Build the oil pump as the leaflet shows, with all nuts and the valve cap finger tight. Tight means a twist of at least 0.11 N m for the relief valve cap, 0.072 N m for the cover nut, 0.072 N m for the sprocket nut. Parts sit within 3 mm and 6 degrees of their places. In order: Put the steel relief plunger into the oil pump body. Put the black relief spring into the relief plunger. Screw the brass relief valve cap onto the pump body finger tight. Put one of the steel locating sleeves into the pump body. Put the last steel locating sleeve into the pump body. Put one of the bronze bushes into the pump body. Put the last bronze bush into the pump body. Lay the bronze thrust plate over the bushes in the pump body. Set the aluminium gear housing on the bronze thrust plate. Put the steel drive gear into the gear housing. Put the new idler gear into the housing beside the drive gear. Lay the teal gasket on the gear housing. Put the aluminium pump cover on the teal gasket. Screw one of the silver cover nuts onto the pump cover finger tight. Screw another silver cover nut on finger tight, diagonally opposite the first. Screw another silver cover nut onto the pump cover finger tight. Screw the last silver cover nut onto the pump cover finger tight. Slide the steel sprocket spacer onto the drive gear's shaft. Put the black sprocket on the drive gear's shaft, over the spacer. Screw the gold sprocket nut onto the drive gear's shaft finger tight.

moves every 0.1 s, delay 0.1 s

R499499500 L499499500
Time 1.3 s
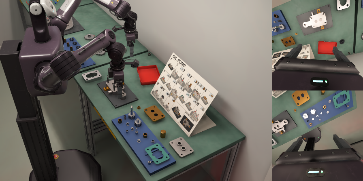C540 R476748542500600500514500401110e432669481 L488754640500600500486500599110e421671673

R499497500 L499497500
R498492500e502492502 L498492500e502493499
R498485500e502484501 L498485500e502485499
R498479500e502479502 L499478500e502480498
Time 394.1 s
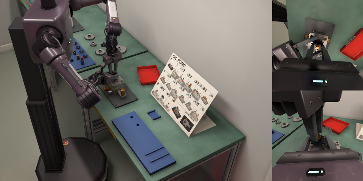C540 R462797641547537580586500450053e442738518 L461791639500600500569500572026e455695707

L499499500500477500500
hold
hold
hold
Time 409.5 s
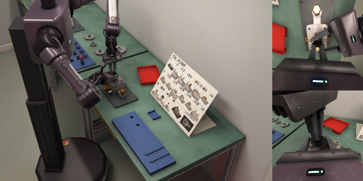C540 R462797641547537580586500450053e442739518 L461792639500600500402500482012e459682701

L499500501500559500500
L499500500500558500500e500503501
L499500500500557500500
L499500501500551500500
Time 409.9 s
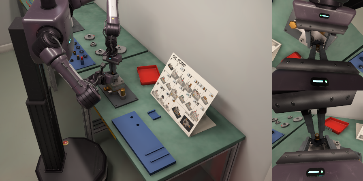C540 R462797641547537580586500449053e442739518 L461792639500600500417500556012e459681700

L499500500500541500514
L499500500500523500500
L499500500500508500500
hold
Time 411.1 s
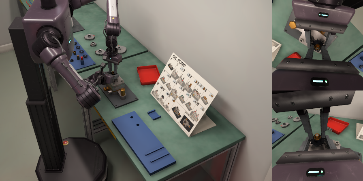C540 R462797641547537580586500450053e442739518 L461792639500600499407500538026e458683702

L499500499501475500474
L499499499501488500500e502499497
L499499499500496499500
hold
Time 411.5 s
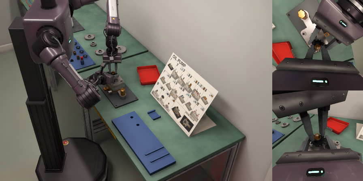C540 R462797641547537580586500450053e442738518 L461792639500600500400500504026e458685703

hold
hold
hold
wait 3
L499500500500522500500
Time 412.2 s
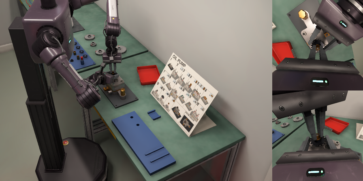C540 R462797641547537580586500450053e442739518 L461792639500600500400500504012e458685703

L499500500500543500500
L498500500500550500500
L498500500500547500500e503489492
L499500500500530500500
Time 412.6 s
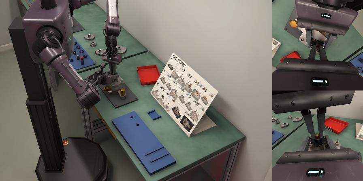C540 R462797641547537580586500449053e441739518 L461792639500600499415501552012e458683702

hold
hold
hold
R499499500500499500521 L499500500501501500513
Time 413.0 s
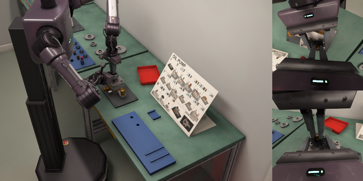C540 R462797641547537580586500449053e441739518 L461792639500600499430500572013e459681701

hold
L498500500500501500500
hold
L499500500
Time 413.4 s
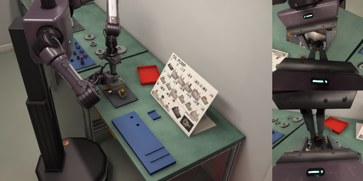C540 R462797641547537580586500449073e441739518 L461792639500600500431500572016e459681700

hold
R498499498 L499496500
R497498496 L499492500500498500500
R495497494 L500488504500494500500
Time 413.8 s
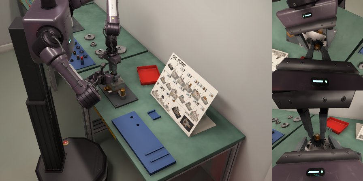C540 R462796640547537580586500450074e441738517 L461790639500600500430500572026e458680701

R493495490 L501485510500488500500
R491493487 L502485519500479500500
R489491484 L503487527500470500500
R488489482e497489484 L504490533500463500503
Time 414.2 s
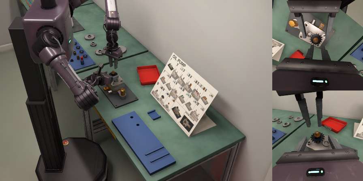C540 R458793635547538580586500450074e439736512 L462784647500600499411500546026e451678711

R489488480499500500500 L504494537500458500500
R491489476497500501500 L504496539501457500500
R494490469495500502500 L505497538501457500500
R499491461493501504500 L505496538501456500500
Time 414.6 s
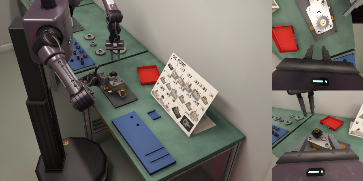C540 R455789626546541579586500450074e437731505 L465782662500600500400500491029e441680721

R504493454489501507500 L505496538500456500500e469504519
R507496449486501509500e475458463 L505496538500457500500
R508497445485501509500e469457466 L505496538501457500500
R508497443484501509500 L504497536501459500500
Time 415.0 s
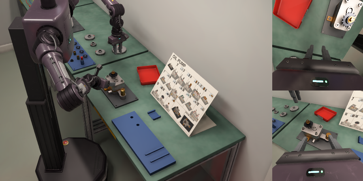C540 R457786601541561567585500448074e425711485 L468781682500600500434500424029e423683733

R509497443484501510500 L504497531500465500500
R509497443484502510500 L503497523500474500500
R510497443484502510500 L502498515501483500500
R509497442484501511500 L501499508501491500500
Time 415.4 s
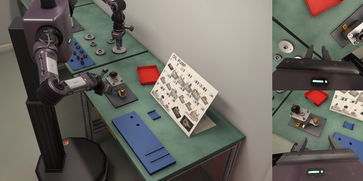C540 R461785577532581550584500446074e412697478 L469780693500600499471499404029e415686735

R509497441484501511500
R509496441484502510500 L499499499500499500500
R509495441483502511500
R509495442483502511500
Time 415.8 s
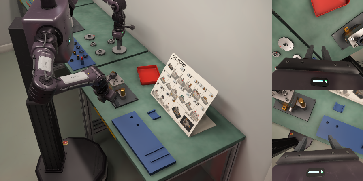C540 R465783551519594528583500444074e407693477 L470780693500600500475499403029e415686735

R509494442484502511500
R508494446485501510500e515493502
R507494452487501509500e516492504 Le503497498
R505496463490501507500e514495504
